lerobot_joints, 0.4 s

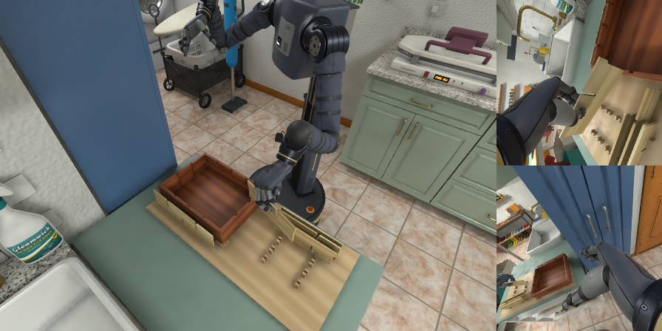R joints 41 36 -20 133 -115 81 -95, 449 -58 405, -8 84 -54, 99 1 -13, 96, tips 15 -12 123, 21 106 124, 4 106 125, -13 107 122, -28 104 102. L joints 1 23 42 116 21 -86 -39, 402 576 178, -1 45 -89, -100 -2 0, 0, tips 17 -42 122, 21 -58 125, 3 -55 123, -10 -40 66, -21 -39 60. Torso joints 790. Base. Camera 630 998 809, -25 -67 -70, -94 33 1
{"right_j1.pos": 41.0, "right_j2.pos": 35.7, "right_j3.pos": -19.7, "right_j4.pos": 132.9, "right_j5.pos": -114.7, "right_j6.pos": 81.2, "right_j7.pos": -94.6, "right_grip.pos": 100, "right_thumb_x.pos": 15.0, "right_thumb_y.pos": -11.9, "right_thumb_z.pos": 123.1, "right_index_x.pos": 21.1, "right_index_y.pos": 105.6, "right_index_z.pos": 124.2, "right_middle_x.pos": 3.9, "right_middle_y.pos": 106.2, "right_middle_z.pos": 125.3, "right_ring_x.pos": -12.5, "right_ring_y.pos": 106.7, "right_ring_z.pos": 121.6, "right_little_x.pos": -28.2, "right_little_y.pos": 104.4, "right_little_z.pos": 102.2, "left_j1.pos": 0.6, "left_j2.pos": 23.3, "left_j3.pos": 42.2, "left_j4.pos": 115.8, "left_j5.pos": 20.6, "left_j6.pos": -85.9, "left_j7.pos": -38.7, "left_grip.pos": 0, "left_thumb_x.pos": 16.6, "left_thumb_y.pos": -42.4, "left_thumb_z.pos": 122.5, "left_index_x.pos": 20.7, "left_index_y.pos": -58.0, "left_index_z.pos": 125.2, "left_middle_x.pos": 3.1, "left_middle_y.pos": -55.0, "left_middle_z.pos": 122.6, "left_ring_x.pos": -9.8, "left_ring_y.pos": -40.1, "left_ring_z.pos": 66.3, "left_little_x.pos": -21.0, "left_little_y.pos": -39.0, "left_little_z.pos": 59.5, "t1.pos": 789.9, "forward.pos": 0.0, "left.pos": 0.0, "turn_left.pos": 0.0}

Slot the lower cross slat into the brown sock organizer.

{"right_j1.pos": 41.1, "right_j2.pos": 35.6, "right_j3.pos": -19.7, "right_j4.pos": 133.0, "right_j5.pos": -114.7, "right_j6.pos": 81.2, "right_j7.pos": -94.6, "right_grip.pos": 100, "right_thumb_x.pos": 14.9, "right_thumb_y.pos": -11.9, "right_thumb_z.pos": 123.1, "right_index_x.pos": 21.1, "right_index_y.pos": 105.6, "right_index_z.pos": 124.3, "right_middle_x.pos": 3.9, "right_middle_y.pos": 106.2, "right_middle_z.pos": 125.3, "right_ring_x.pos": -12.6, "right_ring_y.pos": 106.7, "right_ring_z.pos": 121.6, "right_little_x.pos": -28.2, "right_little_y.pos": 104.3, "right_little_z.pos": 102.2, "left_j1.pos": 2.0, "left_j2.pos": 23.2, "left_j3.pos": 35.5, "left_j4.pos": 117.1, "left_j5.pos": 28.5, "left_j6.pos": -86.2, "left_j7.pos": -46.3, "left_grip.pos": 0, "left_thumb_x.pos": 18.9, "left_thumb_y.pos": -59.1, "left_thumb_z.pos": 114.9, "left_index_x.pos": 20.2, "left_index_y.pos": -48.2, "left_index_z.pos": 121.7, "left_middle_x.pos": 4.1, "left_middle_y.pos": -48.3, "left_middle_z.pos": 119.3, "left_ring_x.pos": -9.8, "left_ring_y.pos": -40.2, "left_ring_z.pos": 66.5, "left_little_x.pos": -21.3, "left_little_y.pos": -39.1, "left_little_z.pos": 60.2, "t1.pos": 789.9, "forward.pos": 0.0, "left.pos": 0.0, "turn_left.pos": 0.0}
